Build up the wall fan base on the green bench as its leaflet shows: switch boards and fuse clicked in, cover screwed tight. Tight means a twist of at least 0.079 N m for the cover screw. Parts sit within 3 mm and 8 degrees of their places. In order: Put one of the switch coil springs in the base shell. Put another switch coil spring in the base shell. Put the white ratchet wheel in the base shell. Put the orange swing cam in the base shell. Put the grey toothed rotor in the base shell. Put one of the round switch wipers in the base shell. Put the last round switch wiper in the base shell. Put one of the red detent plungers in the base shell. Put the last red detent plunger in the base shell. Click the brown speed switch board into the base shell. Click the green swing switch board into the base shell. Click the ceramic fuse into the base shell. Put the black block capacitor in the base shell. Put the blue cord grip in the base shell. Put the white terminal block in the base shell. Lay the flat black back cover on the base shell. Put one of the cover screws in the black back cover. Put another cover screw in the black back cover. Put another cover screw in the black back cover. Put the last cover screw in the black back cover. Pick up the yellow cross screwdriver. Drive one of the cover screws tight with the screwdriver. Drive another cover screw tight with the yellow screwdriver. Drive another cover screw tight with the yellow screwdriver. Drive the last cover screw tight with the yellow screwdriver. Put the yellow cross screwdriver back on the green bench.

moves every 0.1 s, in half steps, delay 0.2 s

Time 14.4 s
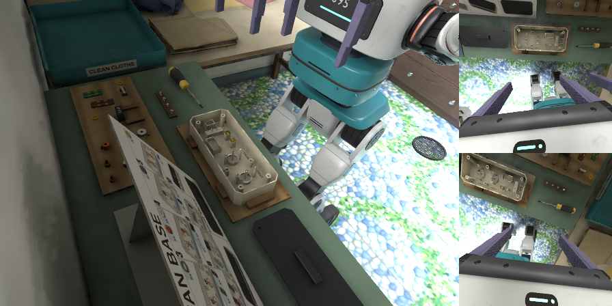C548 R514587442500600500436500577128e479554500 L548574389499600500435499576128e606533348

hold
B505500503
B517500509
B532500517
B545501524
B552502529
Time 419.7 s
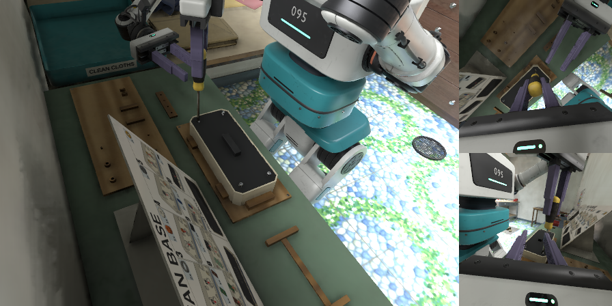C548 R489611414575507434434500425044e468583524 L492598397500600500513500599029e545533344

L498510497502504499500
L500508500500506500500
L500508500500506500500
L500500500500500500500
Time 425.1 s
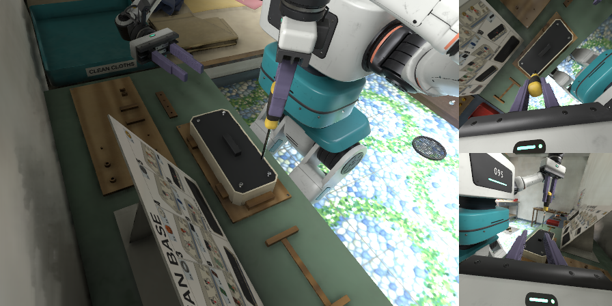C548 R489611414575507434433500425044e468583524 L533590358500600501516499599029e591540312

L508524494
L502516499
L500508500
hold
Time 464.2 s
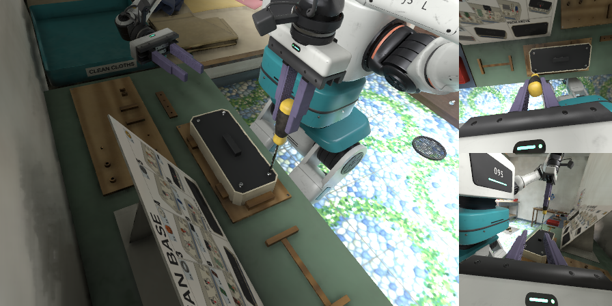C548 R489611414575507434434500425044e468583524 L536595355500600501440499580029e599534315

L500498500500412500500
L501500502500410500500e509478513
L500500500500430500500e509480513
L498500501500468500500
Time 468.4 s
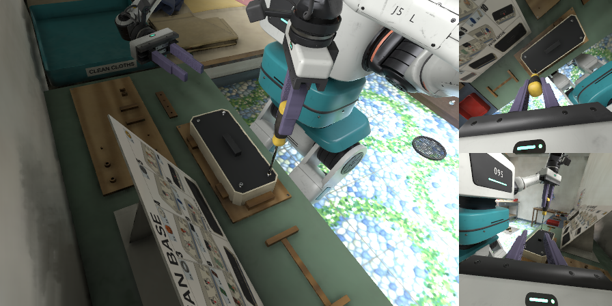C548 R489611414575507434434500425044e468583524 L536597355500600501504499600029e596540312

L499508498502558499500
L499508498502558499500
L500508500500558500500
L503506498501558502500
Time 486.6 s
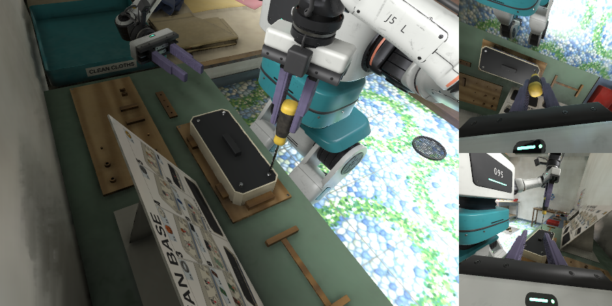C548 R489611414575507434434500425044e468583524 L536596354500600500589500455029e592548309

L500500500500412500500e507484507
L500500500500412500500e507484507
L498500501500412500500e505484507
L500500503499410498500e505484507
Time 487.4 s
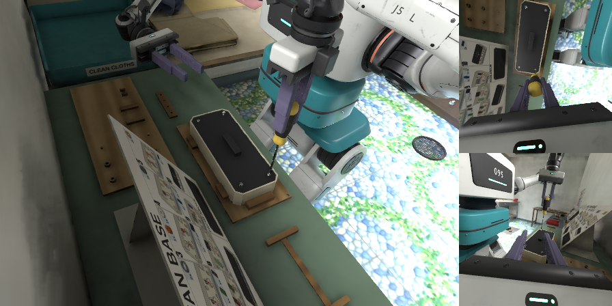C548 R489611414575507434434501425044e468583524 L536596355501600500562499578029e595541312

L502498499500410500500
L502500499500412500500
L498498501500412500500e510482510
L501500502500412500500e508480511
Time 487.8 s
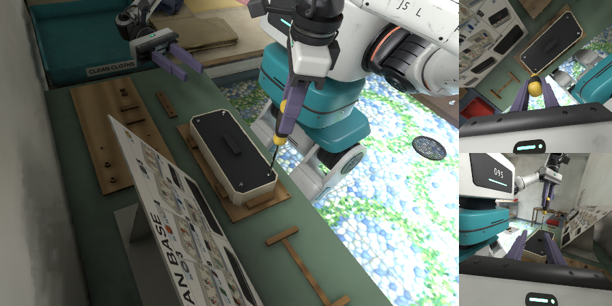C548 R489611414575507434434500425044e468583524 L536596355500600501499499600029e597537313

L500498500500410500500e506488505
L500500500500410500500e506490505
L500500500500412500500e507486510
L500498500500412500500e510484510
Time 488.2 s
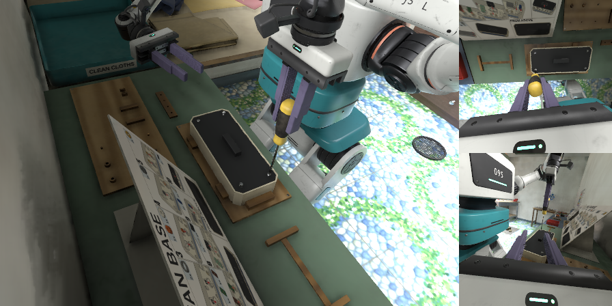C548 R489611414575507434434500425044e468583524 L536596355500600501429499571029e599534315

L500498500500412500500e508482511
L500500500500412500500e508482511
L498500501500432500500e507486510
L500500500500466500500
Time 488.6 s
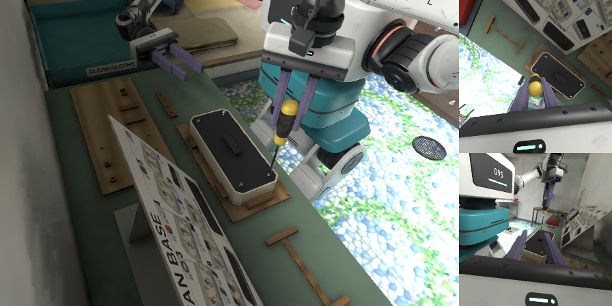C548 R489611414575507434434500425044e468583524 L536596355500600500402500519029e601531317

hold
hold
hold
hold
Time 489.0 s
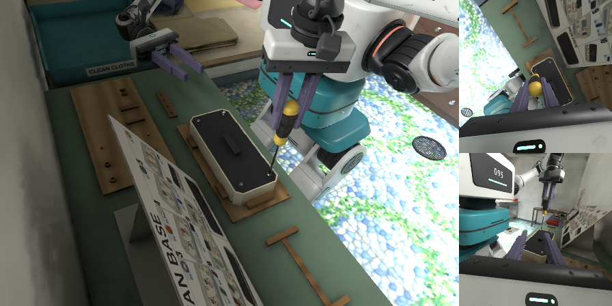C548 R489611414575507434434500425044e468583524 L535596355500600500401500487029e602529318

hold
hold
L498500501
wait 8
L500502500
L500504500
L500504500
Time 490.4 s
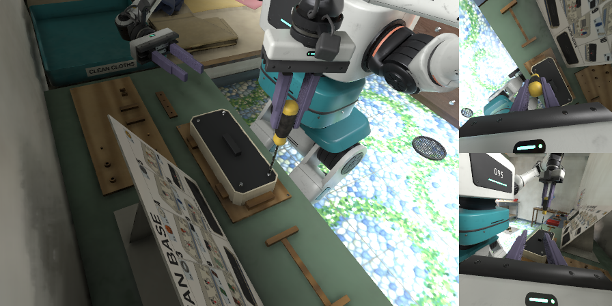C548 R489611414575507434434500425044e468583524 L535596355499600500401500488029e601529318

L498504501
L498506501
L500506500
hold
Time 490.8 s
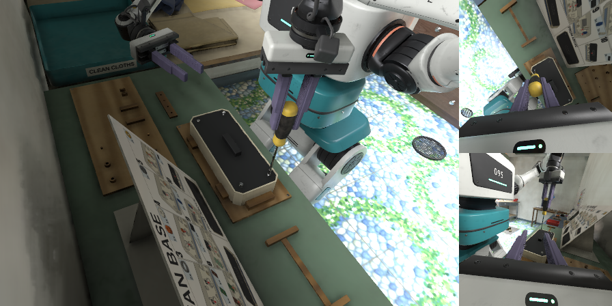C548 R489611414575507434434500425044e468583524 L535597355499600500401499488029e601529318

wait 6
L500506500
L500508500
L500508500500512500500
L500508500500536500500
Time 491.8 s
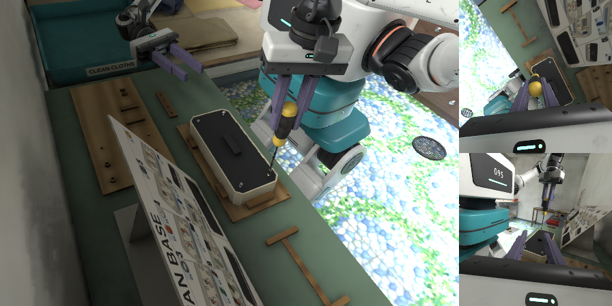C548 R489611414575507434434500425044e468583524 L535597355500600500401500488029e601529318

L502506499501552502500
L502506499501556502500
L498506497502558499500
L498506497502558499500
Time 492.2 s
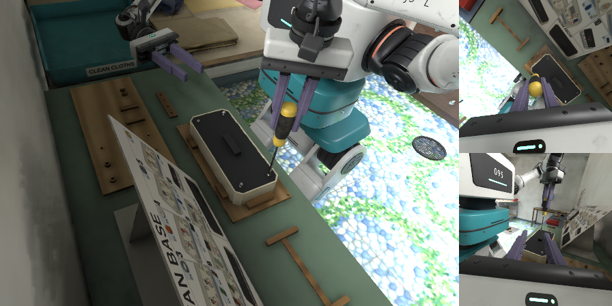C548 R489611414575507434434500425044e468583524 L535597355499600500401499516029e600531317

L500508500500558500500
L501508502498558501500
L500506500500556500500
L500508500500556500500
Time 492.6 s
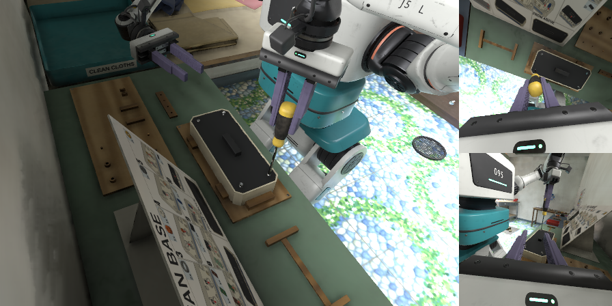C548 R489611414575507434434500425044e468583524 L535597355500600500417500556029e599534315

L503508498501558502500
L503508498501558502500
L499506498502558499500
L498508501499558498500
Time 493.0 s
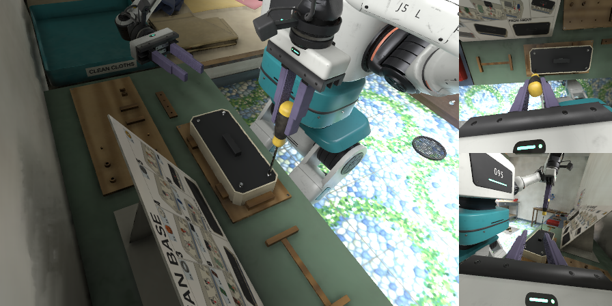C548 R489611414575507434434500425044e468583524 L536597355499600501453499588029e598538313

L500508500500558500500
L503508498501558502500
L499508498502556499500
L502506499500556500500
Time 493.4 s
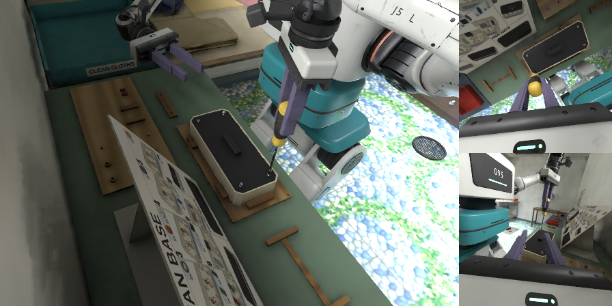C548 R489611414575507434434500425044e468583524 L536597355500600501495499600029e596541311

L502508499500558500500
L502508499500558500500
L502508499500558500500
L502508499500558500500
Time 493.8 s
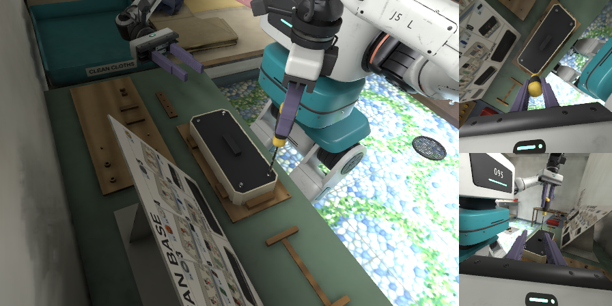C548 R489611414575507434434500425044e468583524 L536597355500600501532499595029e595543311

L500508497502558499500
L498508501499558498500
L498508501499558498500
L502508499500558500500
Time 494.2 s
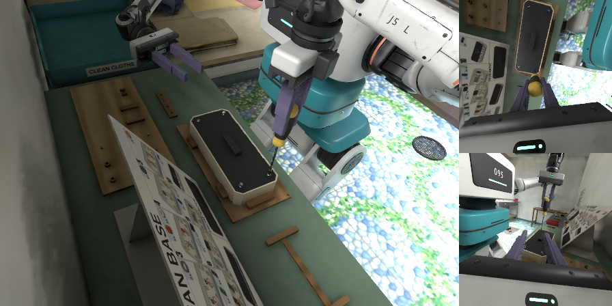C548 R489611414575507434434500425044e468583524 L536597355500600501569499572029e593546309

L499508498502556499500
L502506499500556500500
L502508499500558500500
L502508499500558500500
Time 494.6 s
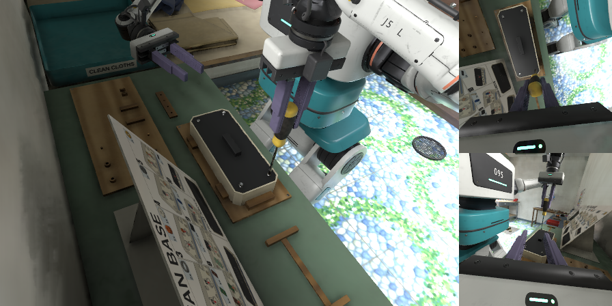C548 R489611414575507434434500425044e468583524 L536597355501600500593499537029e591549309

L500508497502558499500
L502508499500558500500
L502508499500558500500
L502508499500558500500
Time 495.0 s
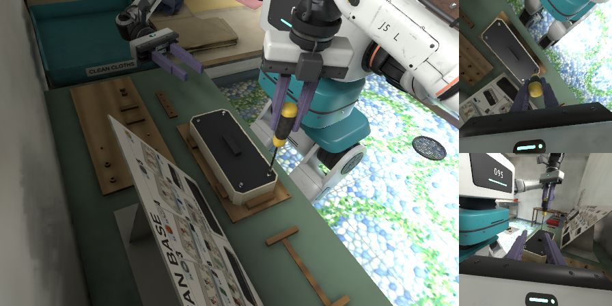C548 R489611414575507434434500425044e468583524 L536597355501600500600499494029e590552308

L498508501499556498500
L498508501499556498500
L500508497502558499500
L500508497502558499500
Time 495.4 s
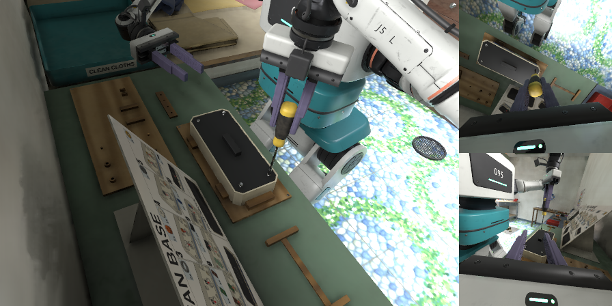C548 R489611414575507434434500425044e468583524 L536597355501600499588499453029e588554308

L502506499500558500500
L502508499500558500500
L502508499500558500500
L502508499500558500500
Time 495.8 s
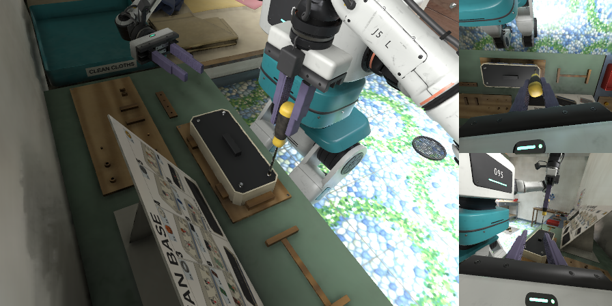C548 R489611414575507434434500425044e468583524 L536597355500600500560500420029e587557307

L498508501499558498500
L498508501499558498500
L502502499500542500500
L503498498
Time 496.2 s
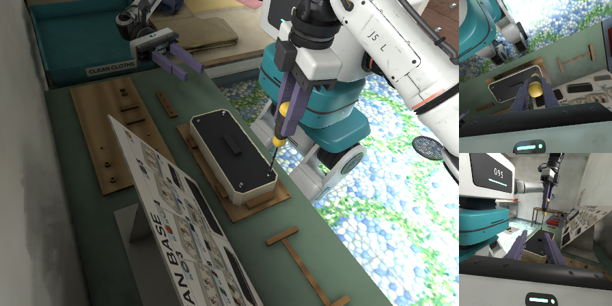C548 R489611414575507434434500425044e468583524 L535597355500600499520499402029e585560307

L502496499500498500500
L498496501499490498500
L498498501499492498500
L500498500
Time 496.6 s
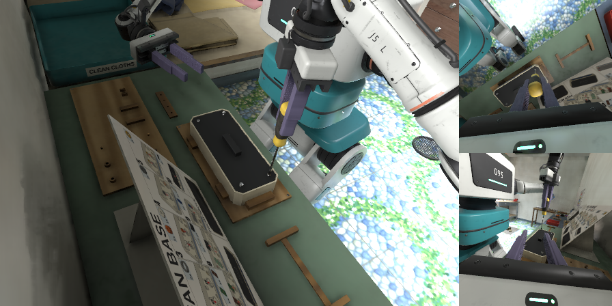C548 R489611414575507434434500425044e468583524 L536597355500600499511499401029e584561307

L500496500
L500494500
hold
L500498500
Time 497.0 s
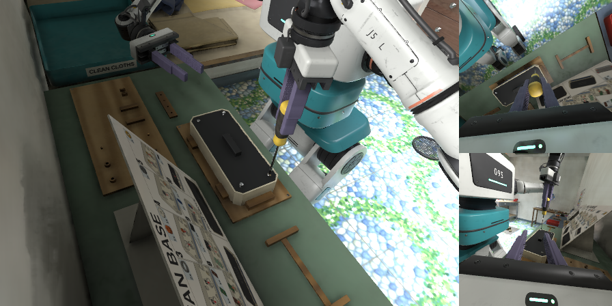C548 R489611414575507434434500425044e468583524 L536596355500600499512499401029e584560307

hold
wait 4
Le507492500
L500498500500494500500
L500498500500462500500e527464503
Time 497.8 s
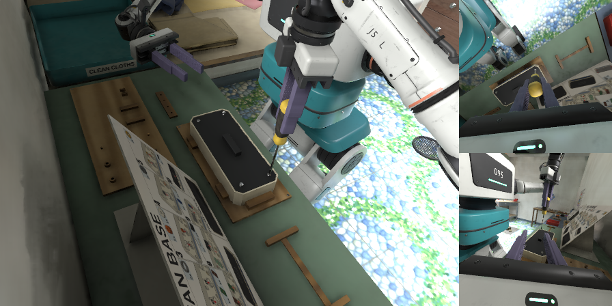C548 R489611414575507434434500425044e468583524 L536596355500600499512499401029e584560307

L500500500500428500500e539442507
L500498497501414502500e532454507
L502498499501412502500e518474505
L500500500500412500500e511482505
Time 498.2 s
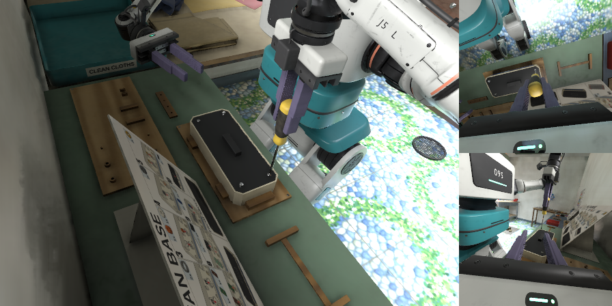C548 R489611414575507434434500425044e468583524 L536596355501600499547499412029e588553308

L498500501499412498500e507484507
L500500500500410500500e506484505
L502500499500410500500e510486503
L502500499500412500500e509484506
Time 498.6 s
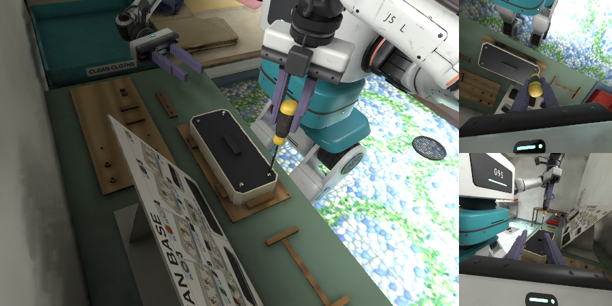C548 R489611414575507434434501425044e468583524 L536596355501600500595499469029e592547309

L500500500500412500500e507484507
L500498500500412500500e506484505
L501500502500412500500e506484505
L501500502500410500500e507484507
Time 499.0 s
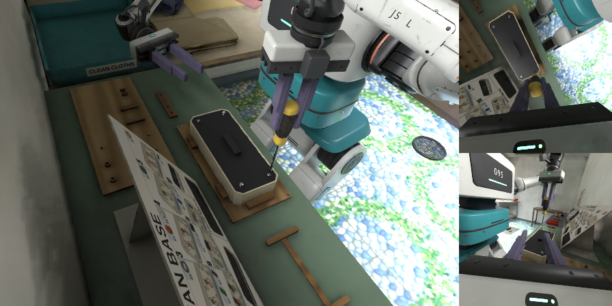C548 R489611414575507434434500425044e468583524 L536596355501600500596499528029e594544310

L501498502500410500500e506484508
L498498501500412500500e506484508
L498500497502412499500e506484508
L499500498502412499500e509484509
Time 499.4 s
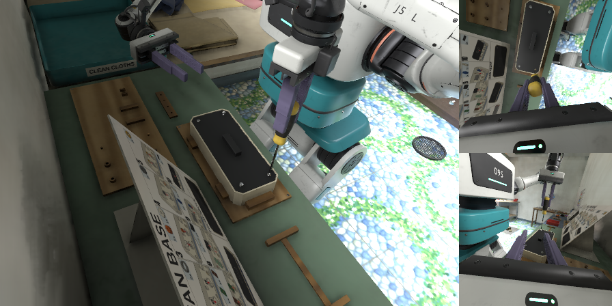C548 R489611414575507434434500425044e468583524 L536596355500600500557499582029e596541311

L501500502500410500500e509484509
L502500503498410501500e509484509
L500500500500412500500e509484509
L499500498502412499500
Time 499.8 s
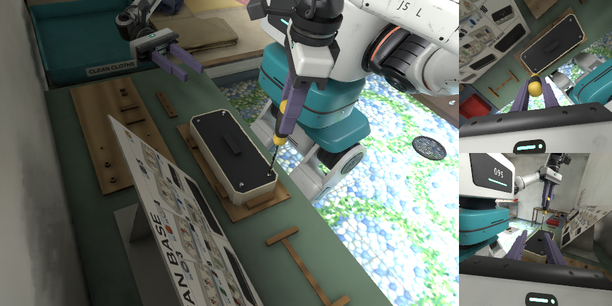C548 R489611414575507434434500425044e468583524 L536596355500600501492499600029e597537313

L498498501500410500500
L500498500500412500500
L502500499500412500500
L500500500500410500500
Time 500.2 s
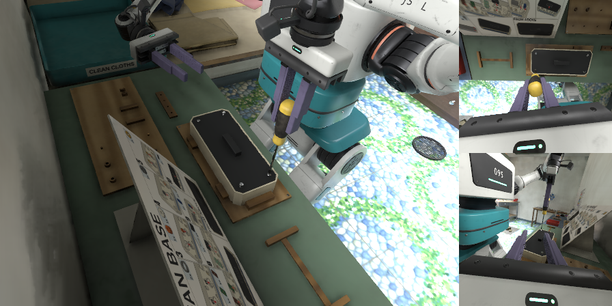C548 R489611414575507434434500425044e468583524 L536596355500600501431499572029e599534315

L500500500500410500500
L500498500500412500500e508480514
L500500500500418500500e509478516
L498500501500448500500
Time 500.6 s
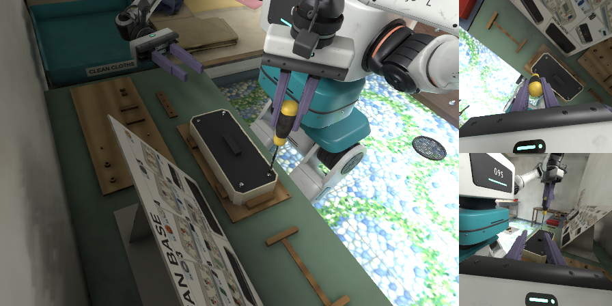C548 R489611414575507434434500425044e468583524 L535596355499600501400499504029e601530317

hold
hold
hold
hold
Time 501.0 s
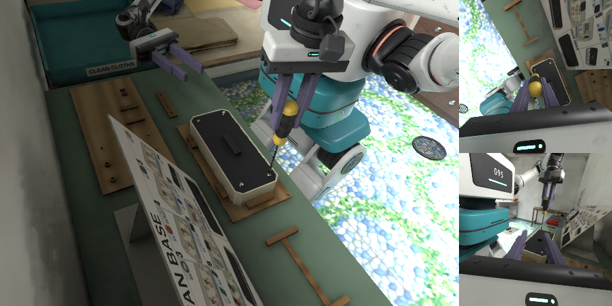C548 R489611414575507434434500425044e468583524 L535596355499600500402499481029e602528319

L502500499
L502502499
L500504500
L500504500
L500504500
L500506500
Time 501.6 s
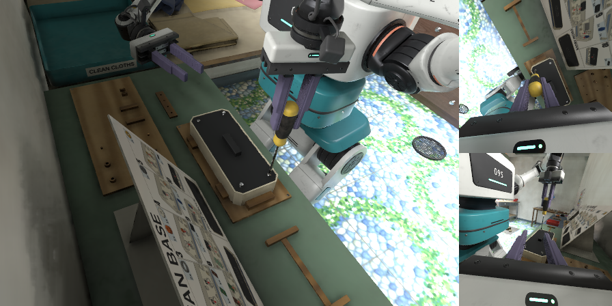C548 R489611414575507434434500425044e468583524 L535597355499600500402499481029e602529318

hold
L499506498
hold
hold
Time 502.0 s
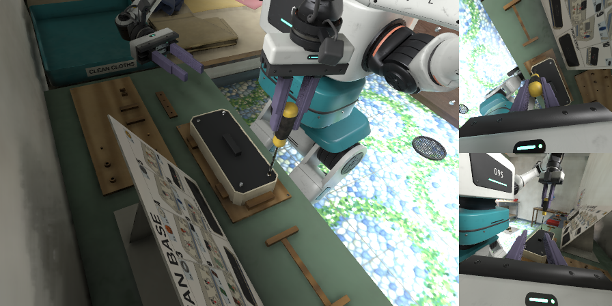C548 R489611414575507434434500425044e468583524 L535597355499600501402500481029e602529318

L500504500
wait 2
L500506500
hold
L500508500
L499508498500512500500
L500508500500536500500
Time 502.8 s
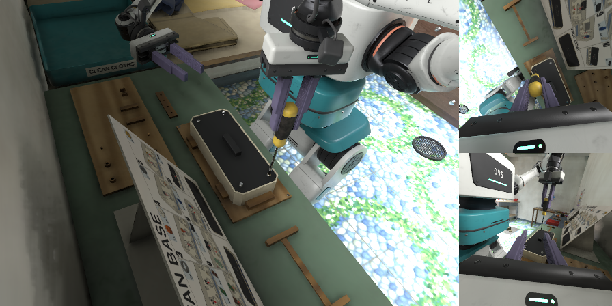C548 R489611414575507434434500425044e468583524 L535597355499600500402500481029e601529318

L500506500500552500500
L500506500500556500500
L500506500500556500500
L500506500500558500500
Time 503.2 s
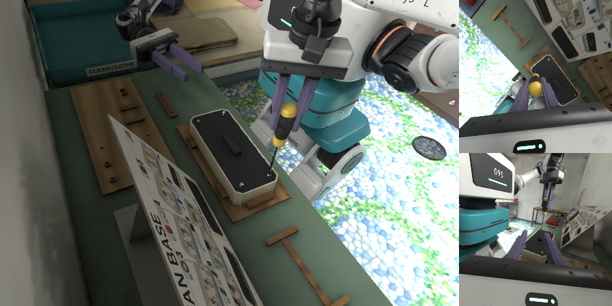C548 R489611414575507434434500425044e468583524 L535597355500600500401500515029e600531317

L503506498501558502500
L503508498501558502500
L500508500500558500500
L498508501499558498500
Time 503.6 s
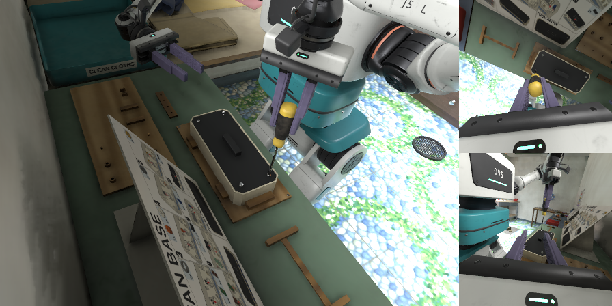C548 R489611414575507434434500425044e468583524 L536597355499600501414499550029e599534315

L500508500500558500500
L498506497502558499500
L498508497502558499500
L500508500500556500500
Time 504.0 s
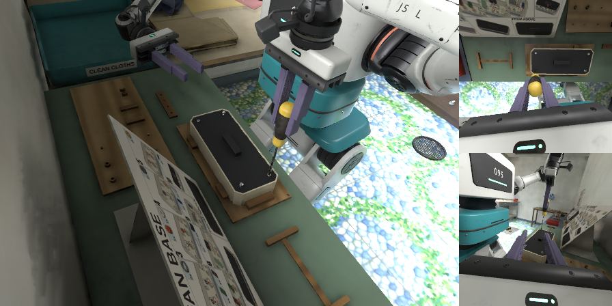C548 R489611414575507434434500425044e468583524 L536597355500600501443499582029e598537313

L501506502498556501500
L500506500500558500500
L500508500500558500500
L503508498501558502500
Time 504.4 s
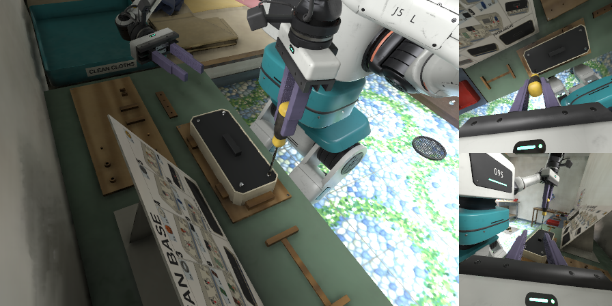C548 R489611414575507434434500425044e468583524 L536597356500600501483500598029e596540312

L503508498501558502500
L500508500500558500500
L498508501499558498500
L498506501499558498500
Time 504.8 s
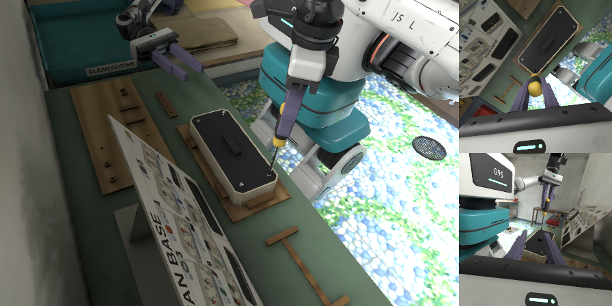C548 R489611414575507434434500425044e468583524 L536597355500600501526499597029e595543311

L500508500500558500500
L499508498502558499500
L499508498502558499500
L500506500500558500500
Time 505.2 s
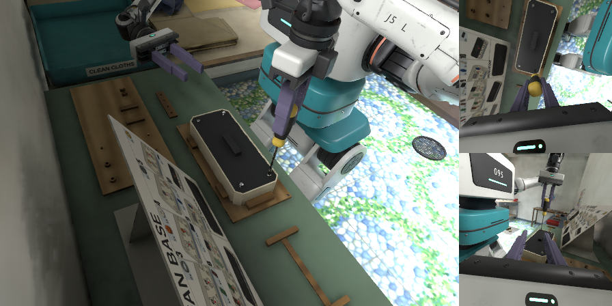C548 R489611414575507434434500425044e468583524 L536597355501600500568499573029e593546309

L503508498501556502500
L500508500500556500500
L500508500500558500500
L500508500500558500500
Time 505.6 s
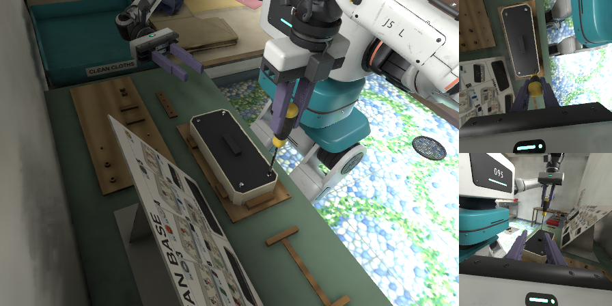C548 R489611414575507434434500425044e468583524 L536597355500600501590499543029e592548309

L500506500500558500500
L500506500500558500500
L502508499500558500500
L502508499500558500500
